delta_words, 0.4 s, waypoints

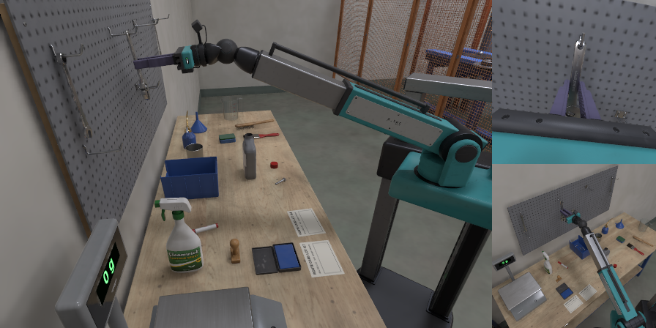R -330 170 937, -99 9 -10, -10 0 99, 21. Camera 1659, -1 49 87, 100 3 0

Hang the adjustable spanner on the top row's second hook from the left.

R left 7 down 1 tipleft 3 close 21
